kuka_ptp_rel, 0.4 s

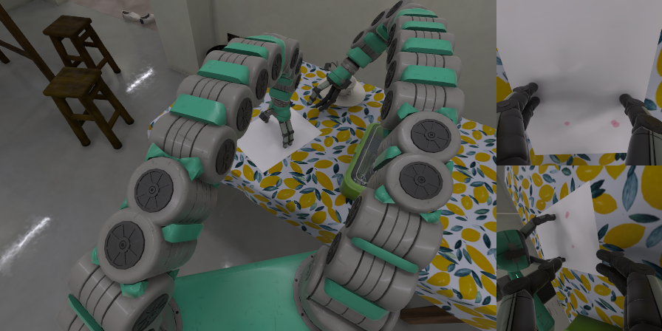R joints 39 23 -6 8 33 35 47, 658 -384 87, -18 62 -77, 22 -74 -64, 50, tips 0 -34 146, 12 33 147, -12 33 146. L joints -47 21 7 12 -6 23 -122, 614 -231 16, -1 -1 -100, 93 36 -1, 121, tips 0 70 145, 12 -68 147, -12 -68 147. Camera 19 -13 731, 54 -10 -84, -18 -98 0

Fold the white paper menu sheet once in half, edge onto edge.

L: PTP_REL {A1 0.59, A2 -0.20, A3 -0.38, A4 0.28, A5 0.14, A6 -0.13, A7 -5.16}
L: GRIP(110.4)
L: SET_thumb({thumb_x 0.0, thumb_y -5.4, thumb_z 0.7})
L: SET_index({index_x 0.0, index_y 1.7, index_z 0.4})
L: SET_middle({middle_x 0.0, middle_y 1.6, middle_z 0.6})
